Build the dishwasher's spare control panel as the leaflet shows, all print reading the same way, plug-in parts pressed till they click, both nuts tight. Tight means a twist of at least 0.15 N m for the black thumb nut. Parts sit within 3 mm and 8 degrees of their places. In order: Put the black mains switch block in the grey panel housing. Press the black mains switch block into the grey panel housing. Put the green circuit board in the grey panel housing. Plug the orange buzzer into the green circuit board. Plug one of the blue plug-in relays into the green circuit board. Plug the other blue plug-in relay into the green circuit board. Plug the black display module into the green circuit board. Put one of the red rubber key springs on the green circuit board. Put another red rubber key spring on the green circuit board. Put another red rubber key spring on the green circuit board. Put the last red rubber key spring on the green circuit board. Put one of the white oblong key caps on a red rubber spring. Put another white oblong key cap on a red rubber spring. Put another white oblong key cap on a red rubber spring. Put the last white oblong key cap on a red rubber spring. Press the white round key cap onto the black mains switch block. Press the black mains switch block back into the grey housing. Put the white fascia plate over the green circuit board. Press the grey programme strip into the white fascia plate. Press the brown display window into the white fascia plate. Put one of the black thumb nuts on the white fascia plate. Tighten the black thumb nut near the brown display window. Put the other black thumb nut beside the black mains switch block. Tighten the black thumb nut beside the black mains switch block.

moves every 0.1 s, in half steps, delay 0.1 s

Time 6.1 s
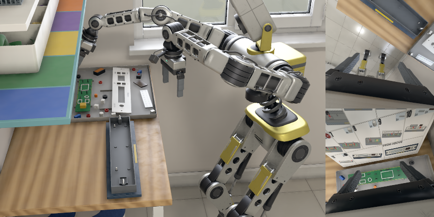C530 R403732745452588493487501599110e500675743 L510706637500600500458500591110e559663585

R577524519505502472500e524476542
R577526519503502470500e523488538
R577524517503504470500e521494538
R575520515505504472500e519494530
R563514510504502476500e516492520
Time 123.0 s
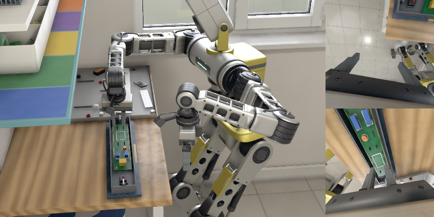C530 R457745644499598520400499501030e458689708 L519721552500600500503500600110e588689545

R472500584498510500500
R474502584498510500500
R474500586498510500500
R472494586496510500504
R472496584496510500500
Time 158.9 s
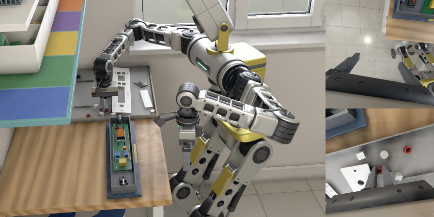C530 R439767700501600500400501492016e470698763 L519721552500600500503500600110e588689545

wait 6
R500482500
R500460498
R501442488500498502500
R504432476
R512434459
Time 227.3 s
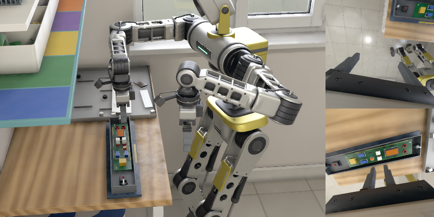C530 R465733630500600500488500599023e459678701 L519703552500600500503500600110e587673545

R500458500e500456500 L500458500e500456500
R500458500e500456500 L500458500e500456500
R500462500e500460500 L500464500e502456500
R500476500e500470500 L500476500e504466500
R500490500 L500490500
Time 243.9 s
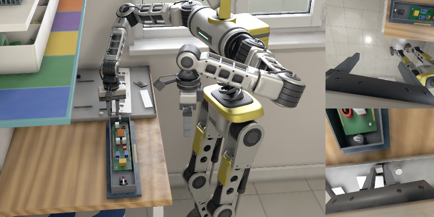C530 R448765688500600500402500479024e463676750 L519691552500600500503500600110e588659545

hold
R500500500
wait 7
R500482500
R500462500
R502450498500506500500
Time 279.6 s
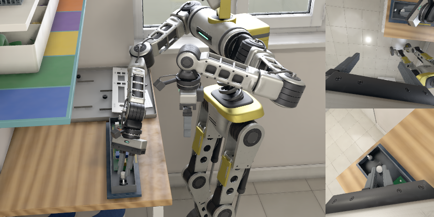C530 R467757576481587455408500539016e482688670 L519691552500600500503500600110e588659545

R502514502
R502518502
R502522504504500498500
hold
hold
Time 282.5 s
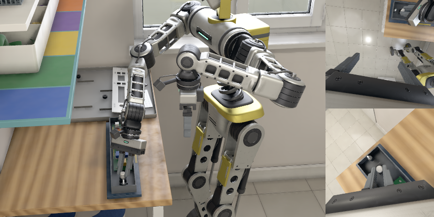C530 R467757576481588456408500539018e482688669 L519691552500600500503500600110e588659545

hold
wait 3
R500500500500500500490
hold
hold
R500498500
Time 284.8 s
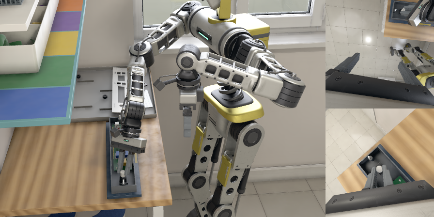C530 R467756576481588456408500539017e481687670 L519691552500600500503500600110e588659545

R502510498
hold
hold
hold
hold
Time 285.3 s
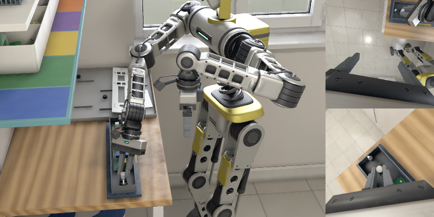C530 R467757576481587455408500539016e482688669 L519691552500600500503500600110e588659545

hold
R502502502
hold
hold
R502502502500500498515
hold
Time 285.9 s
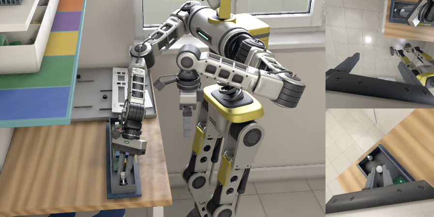C530 R467757576481587455408500539021e482688669 L519691552500600500503500600110e588659545

R500502502
hold
hold
hold
R500500500500496500500
R500500498498488502500
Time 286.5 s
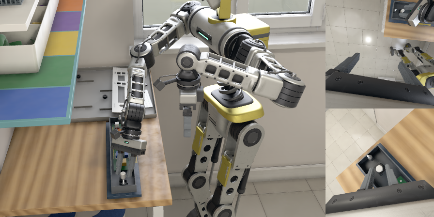C530 R467758576482588455408501539031e482689670 L519691552500600500503500600110e588659545

R500500496498480502500
R500500496496476500500
R498500498496474500500
R498500498496472500500
R500500496496472502500
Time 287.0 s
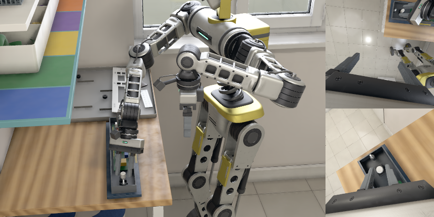C530 R467758575491586450402501519031e481690672 L519691552500600500503500600110e588659545

R500500498496472502500
R502500498496472500500
R502502498496474500500
R502502498498478502500
R500500498498484502500
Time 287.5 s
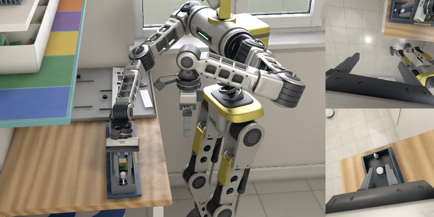C530 R467758574504584446400501494031e482693672 L519691552500600500503500600110e588659545

R500500498498492500500
hold
hold
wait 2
R502502500
R502506500
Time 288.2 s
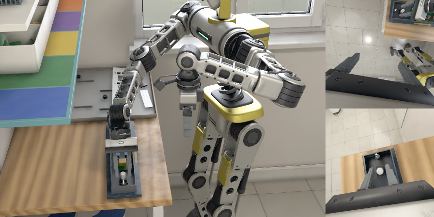C530 R467758574506584446401500488031e482693672 L519691552500600500503500600110e588659545

R500510500
R498510500
hold
hold
hold
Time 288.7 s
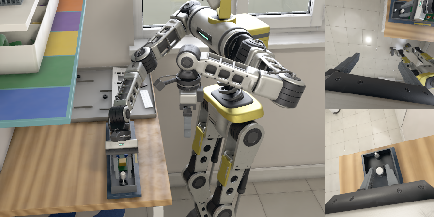C530 R467760574506584446401500489031e483694671 L519691552500600500503500600110e588659545

R500500500502500500468
hold
hold
hold
hold
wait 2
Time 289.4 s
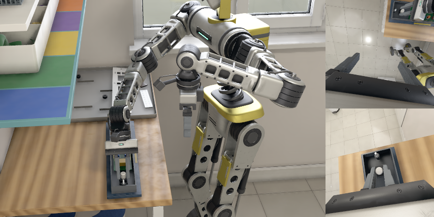C530 R467760574506584446401500489021e484694670 L519691552500600500503500600110e588659545

hold
R500502500
R500504500
R500508500
R500510502
R500514502
R500516500502500500500
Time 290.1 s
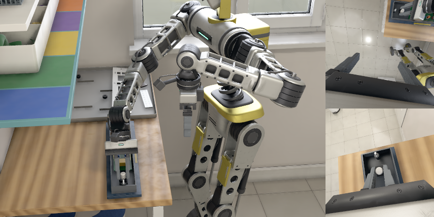C530 R467760574506584446401500488021e484694670 L519691552500600500503500600110e588659545

hold
hold
hold
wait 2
R500510500
R500506500
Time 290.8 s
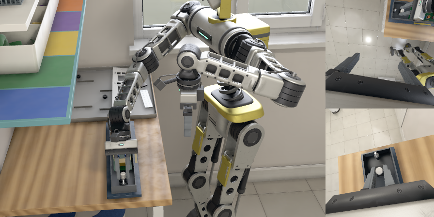C530 R467760574506584446401500488021e484694670 L520691552500600500503500600110e588659545

R500504500500500500500
R500500500
hold
hold
R500500500500500500509
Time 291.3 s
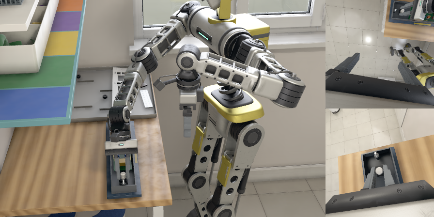C530 R467760574506584446401500488021e484694671 L519691552500600500503500600110e588659545

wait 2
R500500500500500500509
R500500500500500500509
hold
R500500500500500500509
hold
R500498500
hold
R500494498
hold
R500494498500500500509
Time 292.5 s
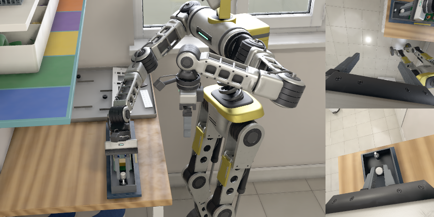C530 R467760574506584446401500488022e484694670 L519691552500600500503500600110e588659545

hold
hold
hold
hold
hold
R500498500498500500515
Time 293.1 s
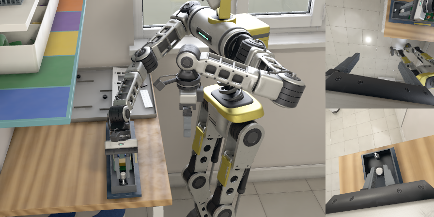C530 R467759574506584446401500488022e484694670 L519691552500600500503500600110e588659545

R500498500498500500509
hold
hold
hold
hold
R500478502e483482507
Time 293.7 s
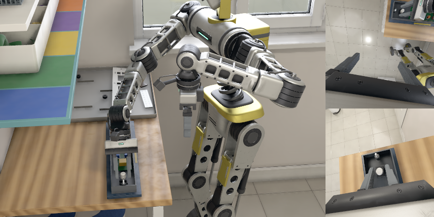C530 R467759574507584446401500488031e483694671 L519691552500600500503500600110e588659545

R499454508502500500503
R495438528508508501500
R494436542512514501500
R493458532510510501500
hold
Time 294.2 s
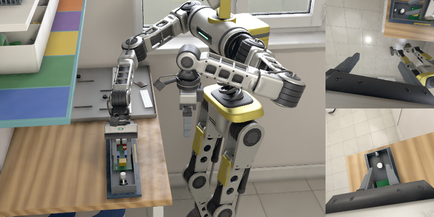C530 R466746580502587450400500495034e474685677 L519691552500600500503500600110e588659545

R502500500
hold
hold
hold
hold
R490486539506512499503
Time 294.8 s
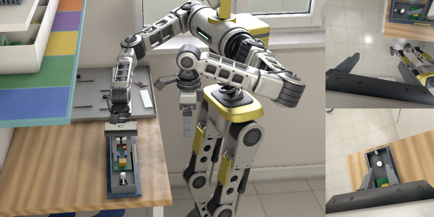C530 R466745581502587451400500495034e473684678 L519691552500600500503500600110e588659545

R483474579512522497505
R481478599514526497500e449462574
R485490601514526497500
R486500605512526495500
R488504607511526495504
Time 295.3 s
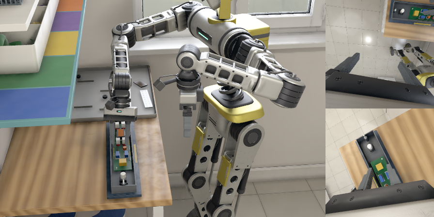C530 R463741602495592460401502516039e463677693 L519691552500600500503500600110e588659545

R490506610512528495500
R492504610512528495500e483482577
R492502608512526495500e487480577
R492502608512526495504e493486578
R490500608512526495500e497488578
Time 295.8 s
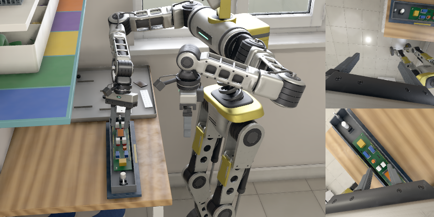C530 R460742631491595472408503540047e457674715 L520691552500600500503500600110e588659545

R486496607512526495500e501484578
R484496605512526495500 Le500498500
R483496603510526497504
R488502605510526497500
R492508608509526495500
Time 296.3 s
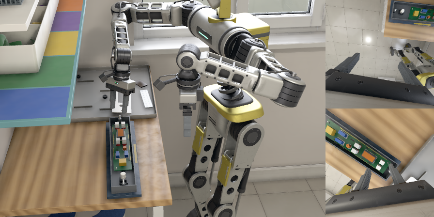C530 R457741660488598484421501561051e458669736 L519691552500600500503500600110e588658545

R492506606504526496500
R494506606502526498504
R494508606502526498500
R495508604502526498500
R493506602502526498500
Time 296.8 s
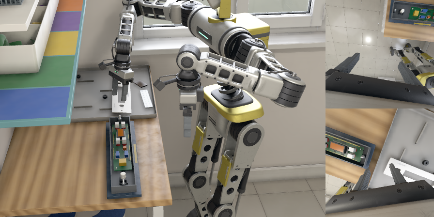C530 R455743689488599490438501579055e469669761 L519691552500600500503500600110e588659545

R489506599502524498504
R491508600502524496500
R495508602502526496500
R495508604502526498500
R495510604502526498504
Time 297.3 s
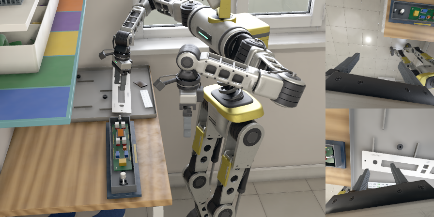C530 R453745717488599494459501591059e487668781 L519691552500600500503500600110e588659545

R493512602502526498500
R491512600502526498500
R493514598502524498500e560496526
R495520598502522498500e553500519
R494540588500518500500e535502511 Le498504498
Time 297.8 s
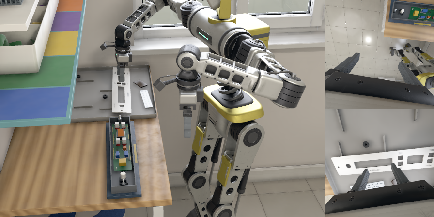C530 R452749747489599498484500599063e508666791 L519691552500600500503500600110e588659545

R495556576500512500505
R495552560500508500500
R498538542502506500500
R498520522502502500497
R499506506500500500500
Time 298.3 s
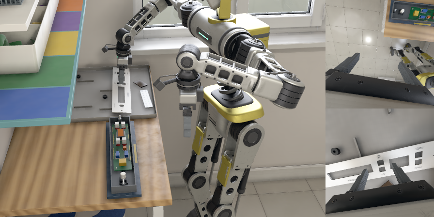C530 R451760761489599499491500600065e509666792 L519691552500600500503500600110e587659545

hold
hold
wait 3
R500504500
R498510500
R498516500
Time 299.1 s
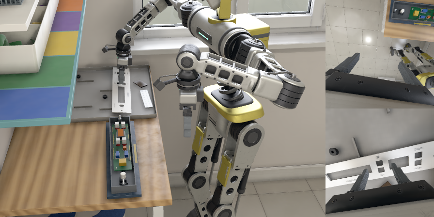C530 R451761761489599499491500600065e509666792 L519691552500600500503500600110e587659545

R500518498
R502520498
R502518498500500502500
R502514498
R502510500
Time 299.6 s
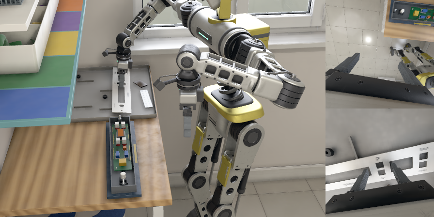C530 R451765761489599499491500600065e506667791 L519691552500600500503500600110e587659545

R500506500
hold
hold
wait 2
R500498504
R499496506
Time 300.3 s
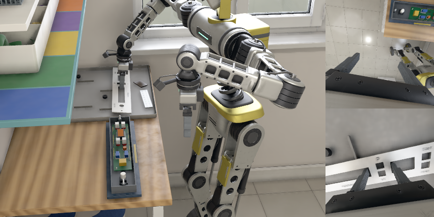C530 R451767761488599499491500600065e506667791 L519691552500600500503500600110e587659545

hold
hold
R500500500502500500460
R500500500500500500460
R500500498500500500460
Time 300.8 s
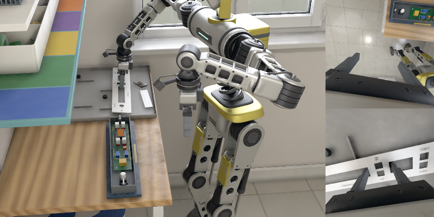C530 R451766761488599499491500600065e506667791 L519691552500600500503500600110e587659545

R500500500500502500490
R500500500500500500490
R502500500500500500490
hold
R500500500
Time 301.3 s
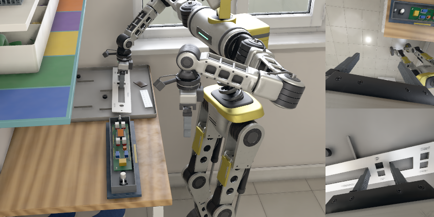C530 R451766761488599499491500600056e506667791 L519691552500600500503500600110e587659545

hold
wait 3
R500494498
R500488498500500498500
R502480496498500496500
R503474494499500494500
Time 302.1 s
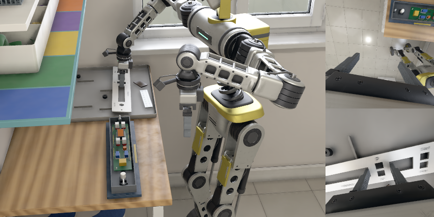C530 R451764761490599499491500600056e507666791 L519691552500600500503500600110e587659545

R501474490501500492500
R501476486501498492500
R500480482501498490500
R500480482501500490500
R499482486501500492500
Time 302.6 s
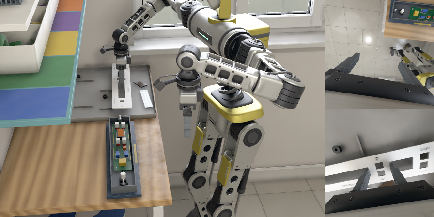C530 R451758758497600500490500600056e506666791 L519691552500600500503500600110e587659545

R499484490
R501490494500500498500
R500496498498500498500
R500500500
hold
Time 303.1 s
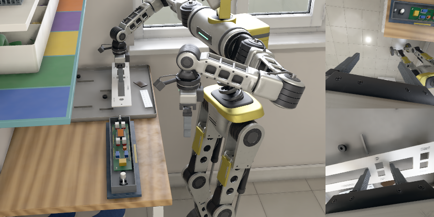C530 R451756756500600499490501600056e505666790 L519691552500600500503500600110e587659545

hold
R501490492
R500478480
R501466468
R506462458
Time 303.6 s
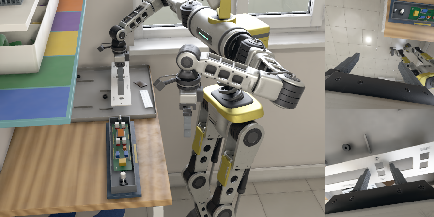C530 R451752753500600500490500600056e505666790 L519691552500600500503500600110e587659545

R507474448500498500500
R505490440
R506498434
R508498434
R508496434
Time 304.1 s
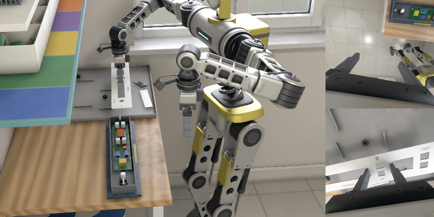C530 R453748738500600500490500599056e499667788 L519691552500600500503500600110e587659545

R508494434
R508494436
R508494438e456498472
R508494436498498500500e455496468
R506492434
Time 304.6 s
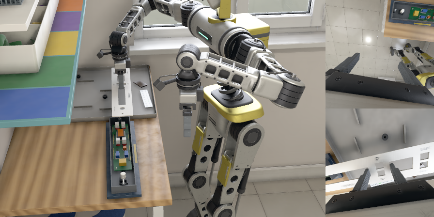C530 R455747720500600500490500599056e488668781 L519691552500600500503500600110e587659545

R506494436
R504498436
R504502434
R504502434
R504500436
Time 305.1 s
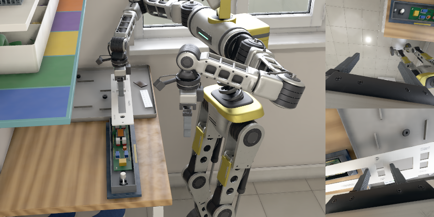C530 R456746701500600500489500599056e473669767 L519691552500600500503500600110e587659545

R504500438
R504500438
R504500438e467500443
R504502438 Le502496500
R506500438
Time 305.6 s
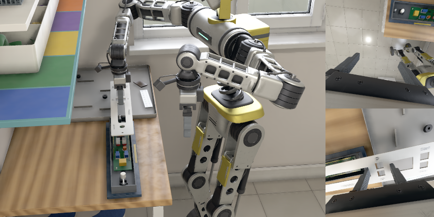C530 R457747685500600500489500599056e465670756 L519691552501600500503500600110e587660545

R508502438
R505502440500498500500
R506502436
R508502434
R508500434
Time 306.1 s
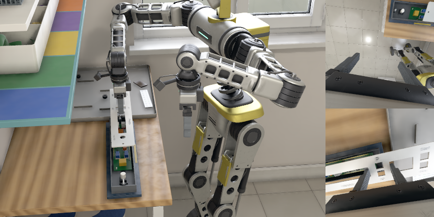C530 R459747668501600500488500599056e459672739 L519691552501600500503500600110e588659545

R506496436
R506496436500500502500
R508498436
R506500436
R502500438
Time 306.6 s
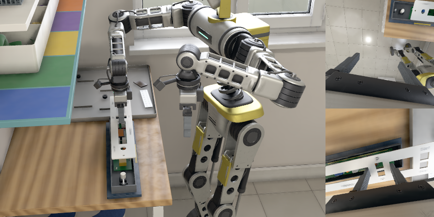C530 R460747651500600500488499599056e457674722 L519691552500600500503500600110e588659545

R502500436
R502500436e508502436
R504506436e512504437
R505510440e513508441
R506514456 Le502498500
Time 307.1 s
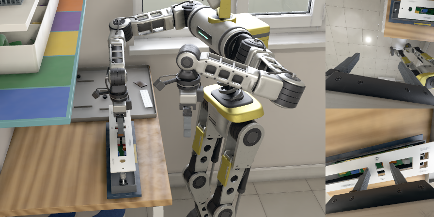C530 R461748633500600501488499599056e459676705 L519691552500600500503500600110e588659545

R502516476
R499510490
hold
R500498498
hold
hold
